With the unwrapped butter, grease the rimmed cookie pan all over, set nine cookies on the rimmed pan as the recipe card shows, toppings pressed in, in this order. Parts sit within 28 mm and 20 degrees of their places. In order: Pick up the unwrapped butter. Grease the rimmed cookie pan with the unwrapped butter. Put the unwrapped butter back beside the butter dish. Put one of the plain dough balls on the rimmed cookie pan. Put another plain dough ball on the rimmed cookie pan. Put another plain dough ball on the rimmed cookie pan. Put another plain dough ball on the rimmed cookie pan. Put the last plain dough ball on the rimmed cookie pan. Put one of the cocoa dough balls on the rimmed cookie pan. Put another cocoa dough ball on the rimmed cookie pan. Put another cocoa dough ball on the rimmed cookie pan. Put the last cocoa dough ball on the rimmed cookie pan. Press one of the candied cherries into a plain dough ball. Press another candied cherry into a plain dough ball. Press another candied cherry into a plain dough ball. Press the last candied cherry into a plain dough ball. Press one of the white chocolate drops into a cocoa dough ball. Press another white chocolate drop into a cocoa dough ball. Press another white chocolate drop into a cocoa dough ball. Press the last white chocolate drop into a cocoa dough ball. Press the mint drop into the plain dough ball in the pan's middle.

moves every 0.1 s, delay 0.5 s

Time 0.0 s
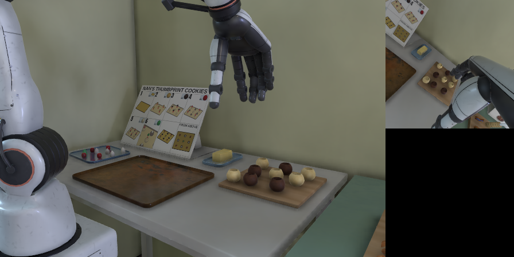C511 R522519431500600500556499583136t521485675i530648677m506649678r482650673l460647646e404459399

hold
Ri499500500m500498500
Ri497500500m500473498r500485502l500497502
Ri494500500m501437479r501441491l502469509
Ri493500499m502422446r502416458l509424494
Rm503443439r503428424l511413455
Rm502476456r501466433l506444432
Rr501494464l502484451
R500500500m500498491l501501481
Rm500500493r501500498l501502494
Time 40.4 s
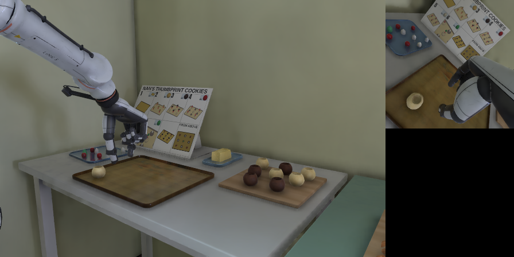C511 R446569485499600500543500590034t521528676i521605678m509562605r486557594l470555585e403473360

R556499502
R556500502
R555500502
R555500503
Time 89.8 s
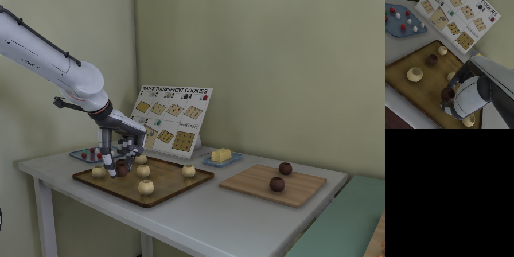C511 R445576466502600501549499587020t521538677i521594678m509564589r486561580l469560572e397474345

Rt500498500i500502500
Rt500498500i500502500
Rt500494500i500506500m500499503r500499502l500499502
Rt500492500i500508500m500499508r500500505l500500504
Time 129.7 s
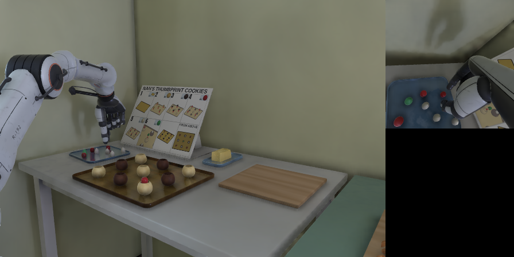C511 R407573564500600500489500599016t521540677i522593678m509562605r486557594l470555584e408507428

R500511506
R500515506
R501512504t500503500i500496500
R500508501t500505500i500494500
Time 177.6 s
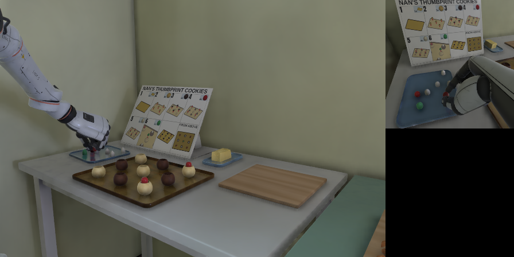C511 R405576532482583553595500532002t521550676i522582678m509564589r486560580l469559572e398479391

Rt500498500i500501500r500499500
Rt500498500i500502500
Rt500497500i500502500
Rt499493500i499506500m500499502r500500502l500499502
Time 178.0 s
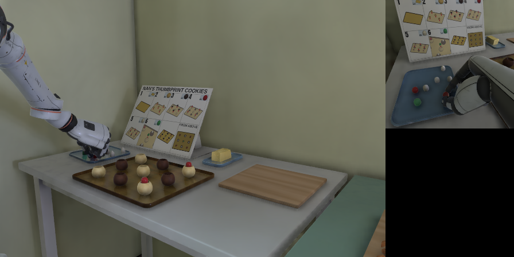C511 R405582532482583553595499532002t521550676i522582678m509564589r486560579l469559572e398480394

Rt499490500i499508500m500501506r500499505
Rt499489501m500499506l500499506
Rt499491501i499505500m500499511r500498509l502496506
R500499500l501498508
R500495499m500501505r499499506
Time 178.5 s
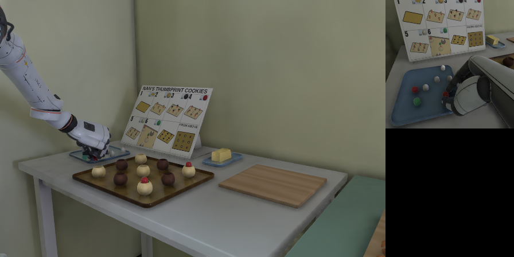C511 R405582532482583553595499532005t522548676i523585678m509564589r486560580l469559572e398481394

R500489499t499499500m500500505r499500505l500500505
R500480499t500506499i500496499m500500503r500500502l501500502
R501475498t501512498i501492498m500499499r500501498l501500498
R501473498t500502500i500499500m499500501r500500501l500500501
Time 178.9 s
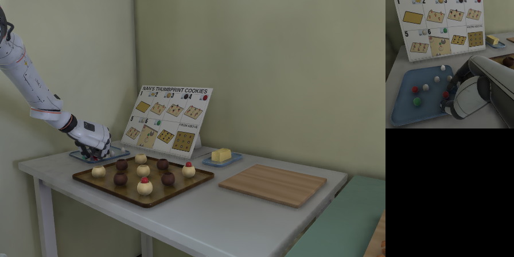C511 R405582532482583553595500532018t522538677i522593678m509562599r486557588l470556579e398481394

R500474499500499499500t500502500i500497500m499500500r499500500l500499500
R500480500498495497500t499496501i499504501m500500503r500500503l500500502
R500486500495490495500r500500501
R500490501494487494500
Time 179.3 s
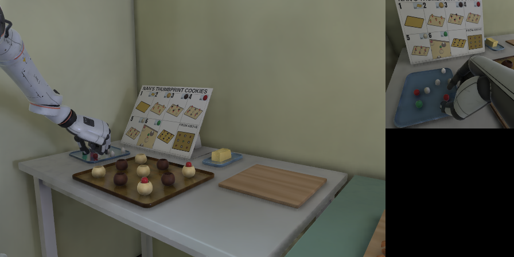C511 R405576532482583553595499532017t521539676i522593678m509562604r486557593l470556584e398480392

R499491502494485494500
R500493501493485493500
R500494500493485493500
R500495500494485493500
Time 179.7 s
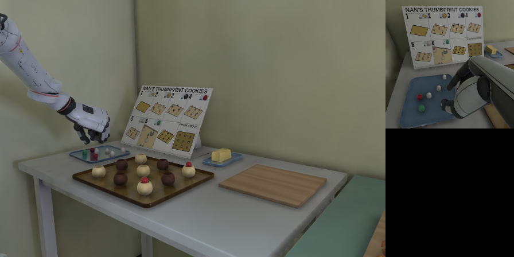C511 R405567532482584551593497537014t521541676i522591678m509562605r486557593l469555584e399478388

R500496500494485493500
R499497500493485493500
R498499501493485493500
R498500500494486494500
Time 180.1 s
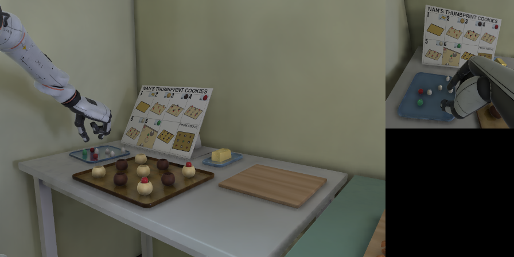C511 R405564532482591537582493557016t521540677i521593678m509562606r486557594l469556585e400478388

R499500500494486494500
R499501500493485493500
R499502501493485493500
R499503501494486494500
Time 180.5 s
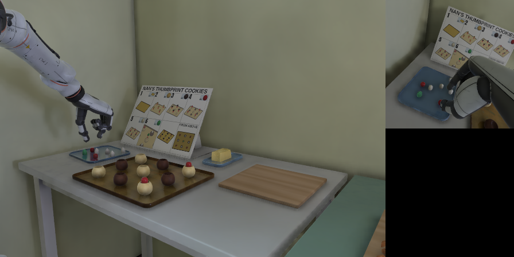C511 R404564532485596524566492575016t521540677i521593678m509562606r486557594l469556585e401478389

R499505500494486494500
R498509499495489495500
R499511499497493497500
R499515498499497499500
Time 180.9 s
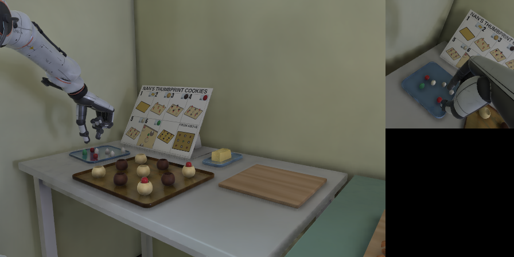C511 R404565533492599511547494588016t521540677i521593678m509562606r486557594l469556585e401480393

R500515499
R500510499
hold
hold
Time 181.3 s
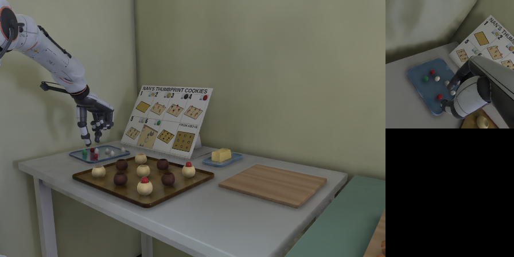C511 R403568533499600501530499595016t521540677i521593678m509562606r486557594l469556585e401482397

R502506502
R503513506
R503515505
R501511503t500503500i500498500
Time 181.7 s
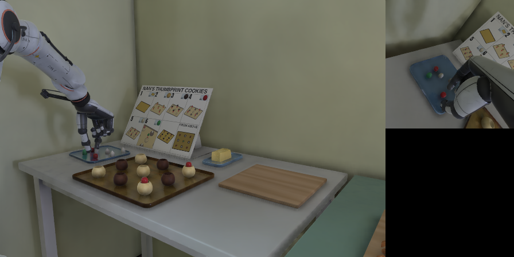C511 R403574533500600501528499596016t521540677i521593678m509562606r486557594l469556585e401483399

R500507500t500505500i500496500
R500503499t500505500i500496500
Rt500505500i500495500
Rt500504500i500495500
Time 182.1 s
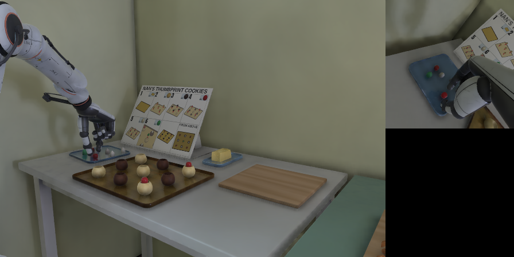C511 R404578535500600500529500596016t521540677i521593678m509562606r486557594l469556585e401484401

Rt500504500i501495500
Rt500504500i501495500
Rt500504500i501495500
Rt500501500i500499500
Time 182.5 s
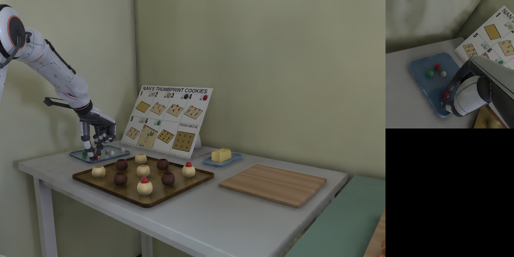C511 R404581535500600501529499596009t521545677i522589678m509562606r486557594l469556585e401485403

Rt500501499i500498499
Ri500500499
Rt500499500i500501500
Rt500499500i500502500
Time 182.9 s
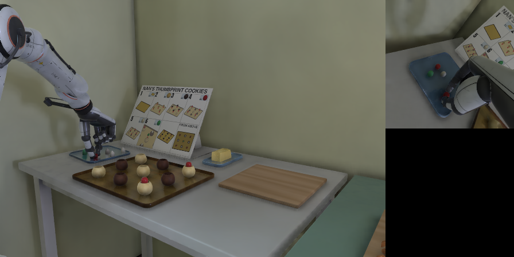C511 R404581535500600501529499596003t521549677i523584678m509562606r486557594l469556585e401485403

Rt500498500i500503500
Rt500497500
Ri499503500
hold
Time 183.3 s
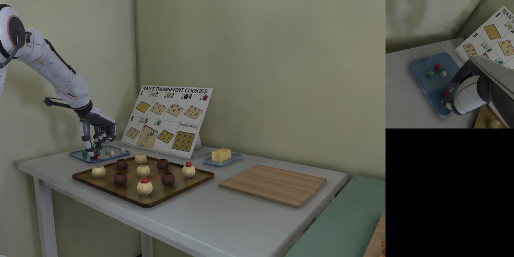C511 R404581535500600501529499596003t521549676i523584678m509562606r486557594l469556585e401485402

R500500499i499501500
R500501499
R500502499
hold
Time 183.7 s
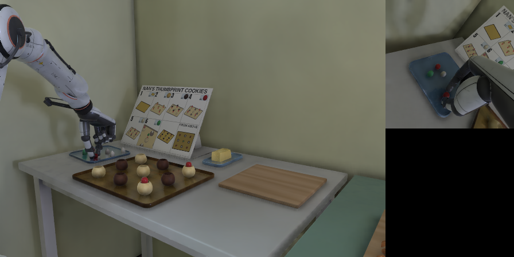C511 R404581535500600501529499596007t521546677i523587678m509562606r486557594l469556585e401485403

hold
Rt500503500i500498500
Rt500505500i500496500
Rt500505500
Rt500505500i501495500
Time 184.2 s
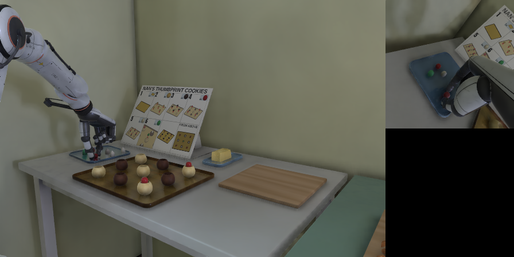C511 R404581535500600501529499596008t521545677i522588678m509562606r486557594l469556585e401485403

Rt500501499i500498499
Rt501505498i501494498m500500498r500500498l501500499
Rt501510497i501491497m500499495r500500496l501500496
Rt501512497i502490497r500500496
Rt501511497m500500495r500500496l501501496
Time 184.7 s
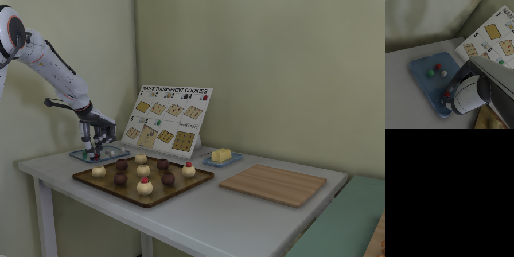C511 R404581535500600501529499596003t521549677i522585678m509562606r486557594l469556585e401485403

R501497499m500500495r500500496l501501496
R501487498i501490497r500501496
R501475495m500500496r500501496l500501497
R505466485m500500496r500501496l500501497
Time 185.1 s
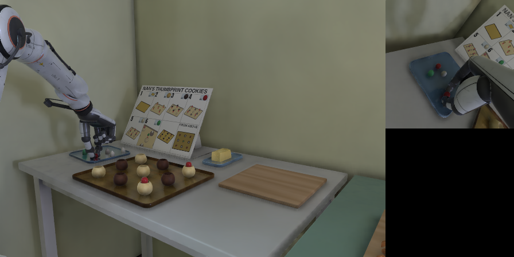C511 R404582535500600501529499596001t522550676i522584678m509562603r486557591l470556582e401485403

R510465473
R514473460m500500496r500501496l500501497
R517483451m500500496l500501497
R519493447
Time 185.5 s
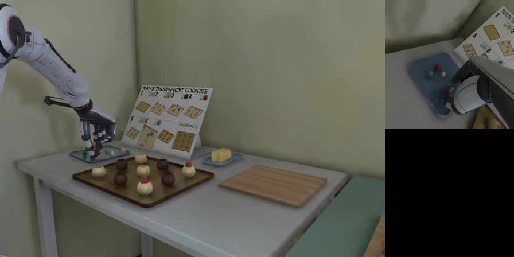C511 R404578535500600501529499596001t522550676i523584678m509561597r486557586l470557578e401484402

R519498447m500501497r499502498l500501499
R518501447498501500500
R518502446
R517505450
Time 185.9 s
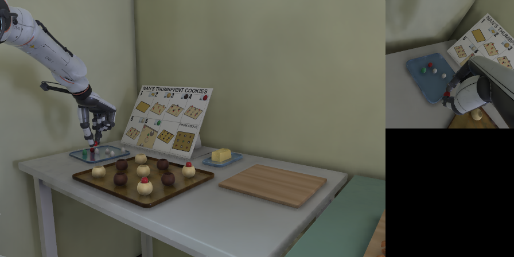C511 R409566522500600502529498596001t522550676i522584678m510562593r486558582l469558574e403478389

R515508457
R511512470
R506514483
R503509494
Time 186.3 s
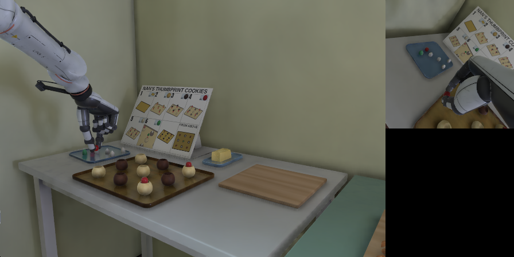C511 R417565499500600502529498596002t522550676i522584678m510563589r486560580l469560572e403473368

R501503498
hold
hold
hold
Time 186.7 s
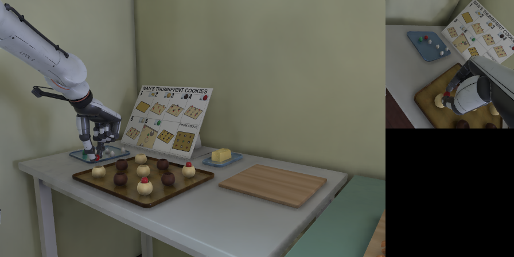C511 R422569483500600502529498596002t522550676i522584678m510563589r486560580l469560572e401473352

hold
R500500499
hold
hold
hold
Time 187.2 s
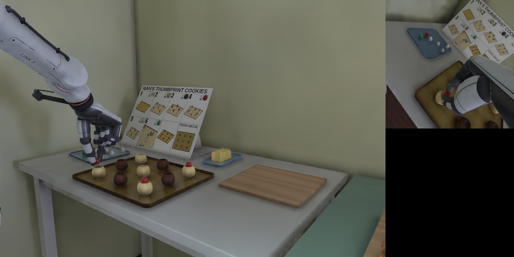C511 R423571483500600501529500596002t522550676i522584678m510563589r486560580l469560572e401473352

R502503501
R503506502
R502506501
R501505499
R501505499
R501505499
R501504500
R501505500500501499500
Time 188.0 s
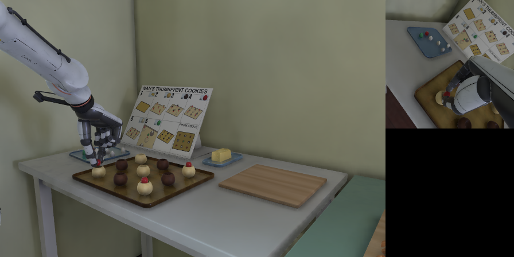C511 R423572483500600500529500596002t522550676i522584678m510563589r486560580l469560572e402473354

hold
R501505499500500500500
hold
hold
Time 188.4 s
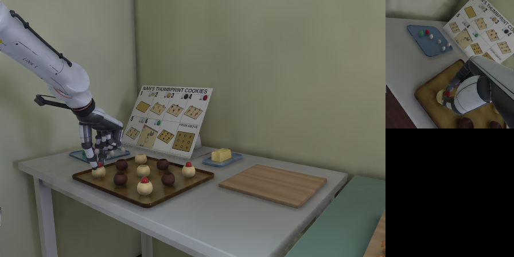C511 R423574483500600501529500596002t522550676i522584678m510563589r486560580l469560572e402473354

R501503499t501508498i501493498m500501500
R501501499t500503499i500498499
R501501499t500499500i500501500m500499500
R501499499t500498500i500501500m500499500
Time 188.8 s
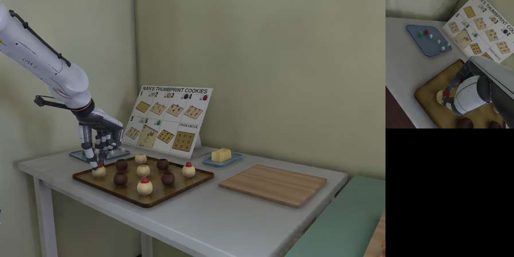C511 R423575483500600501530499595002t521550676i522583678m510563589r486560580l469560572e402473355

R499491503500499500500t500498500i500502500
R497483509500498500500t500498500i499503500
R491481523500496500500t500494500i499506500m500500503r500499502l500499502
R486485535500494500500t500494500i499506500m499499506r501496504l500500504
R482493542499493500500t500495500r500498508l500498505
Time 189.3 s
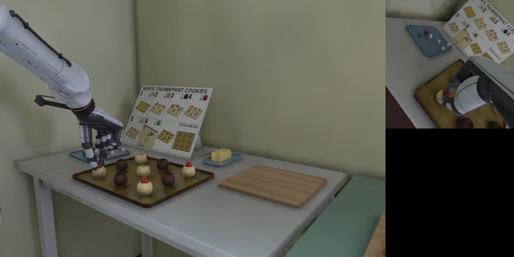C511 R424575483500600501530499595004t521549676i522584678m510563589r486560580l469560572e402473354

R481497546500492500500i500503500m499499510r500499506l501497508
R481500547501492500500r500500505
R481500547502492501500m500500505r500500503l501500504
R481500547502492501500m500500503r500500503l501500502
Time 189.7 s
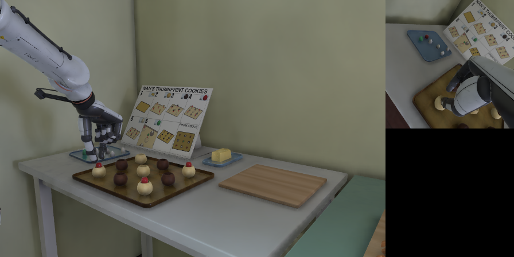C511 R422569488500600501527499596008t521546676i522587678m510563589r486560580l469559573e402473357

R482499546502492501500m500500503r500500503l501500502
R482499544502493501500r500500503
R481499546502493501500m500501503r500500503l500499501
R481500547502493500500l500499501
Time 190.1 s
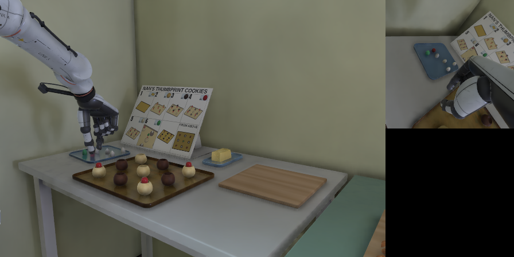C511 R413567508501600499516501599015t521541676i522593678m509561600r486557588l469556581e404474375

R482501547502493500500
R484506542502493501500
R487511533502493501500
R492514521
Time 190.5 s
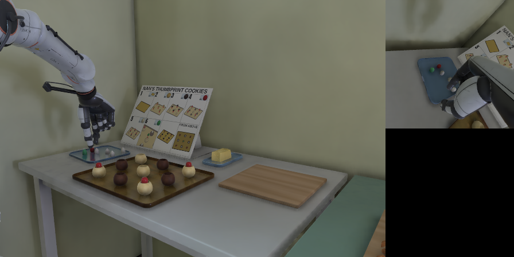C511 R405567529500600499504501600015t521541676i522593678m509561603r486557592l470556584e404480394

R496514509502499501500
R500508502
hold
hold
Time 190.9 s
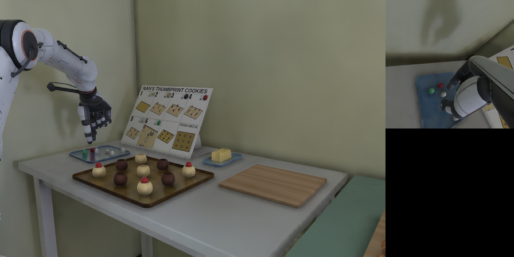C511 R397569549501600499493501600015t521541676i522593678m509561605r486557594l470555585e403492413

R500498499501500500500
R500500500
R499504503
R498509507
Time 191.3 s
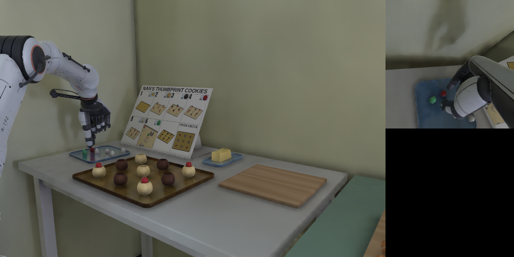C511 R394575555500600500489501599015t521541676i522593678m509561605r486557594l470555585e402497419

R498512507
R499511504t500502500i499499500
R500506501t501505500i500496500
R500502499t500504500
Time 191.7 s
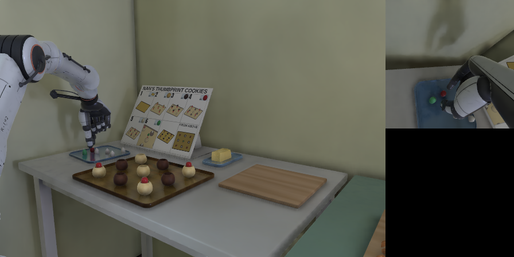C511 R394575555500600501489499599015t521541676i522593678m509561605r486557594l470555585e403497419

Rt500504500i500496500
Rt500504500i500496500
Ri500496500
Rt500504500i500495500
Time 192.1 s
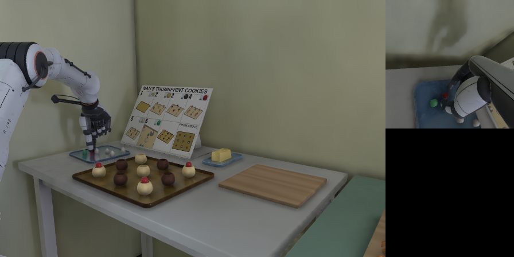C511 R393580558500600500489500599015t521541676i522593678m509561605r486557594l470555585e402500423

Rt500504500i501496500
Ri501495500
Rt500501499i500498499
Rt500505498i500494498m500500498r500500498l501501498
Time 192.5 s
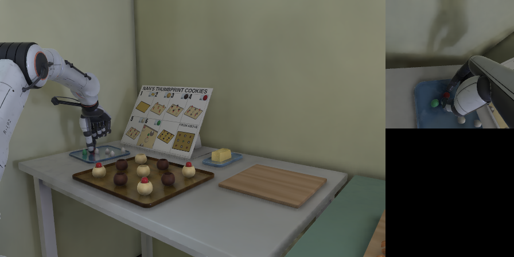C511 R393581558500600501489499599007t521546676i522589678m509561605r486557594l470555585e402500423

Rt501510497i501491497m500499495r500500496l501501496
Rt501511497i502491497r500500496
Ri502491497m500500495r500500496l501501496
Ri502490497m500500495r500500496l501501496
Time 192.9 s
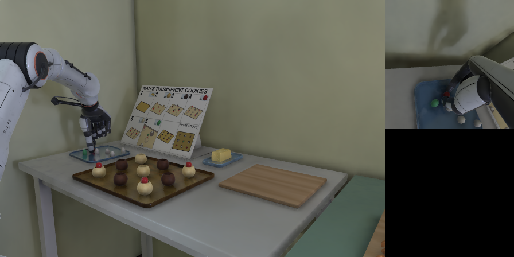C511 R393581558500600501489499599002t522550677i523585678m509561605r486557594l470555585e402500423

Ri501490497r500500496
Rm500500496r500501496l500501497
R501492498m500500496r500501496l500501497
R502482498
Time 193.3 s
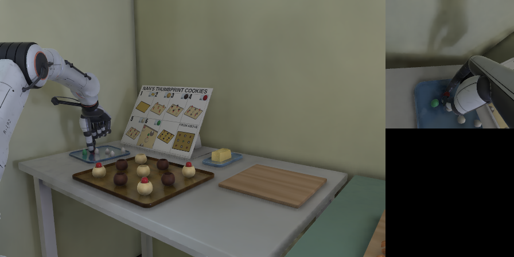C511 R393581558500600501489499599001t522550676i522583678m509561601r486557590l470556581e402500423

R506472496m500500496r499501496l500501497
R512467491
R522468484m500501497r499502498l500501498
R532476478
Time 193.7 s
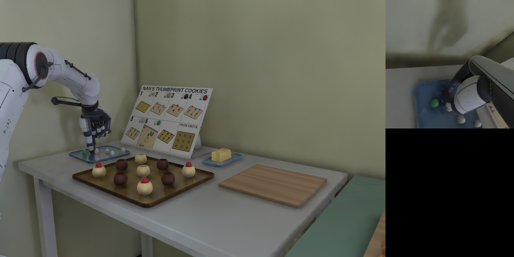C511 R393581558500600501489499599001t522550676i523583678m509561596r486557585l470557577e402500423

R539486474m500502498r500502499
R542494470
R541499469499499500500
R540499470
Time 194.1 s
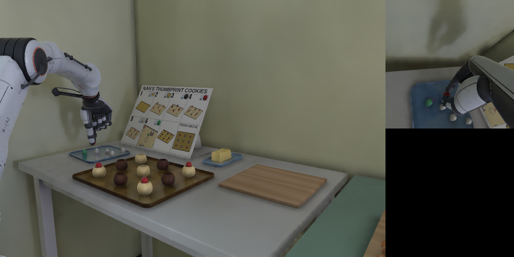C511 R396571556500600501489499599001t522550676i523583678m510562592r486558581l469559574e403497420

R542499470
R541499471
R543499471
R541499472
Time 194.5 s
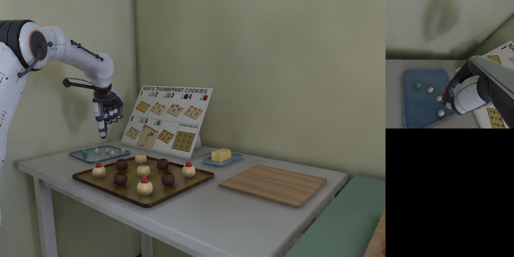C511 R412564546500600501489499599002t522550676i523583678m510564589r486560580l469559573e408489410

R540502473
R534505476
R525509482
R514512488
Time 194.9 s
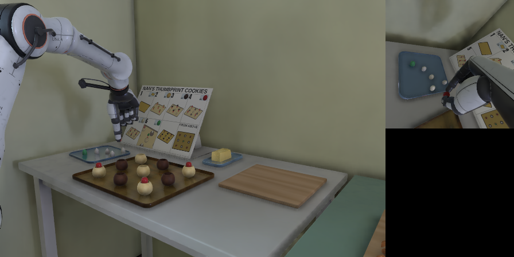C511 R430564533500600501488499599002t522550676i523583678m510564589r486560580l469559573e413484401

R506510493
R502504497
R500500499500499500500
R500499499
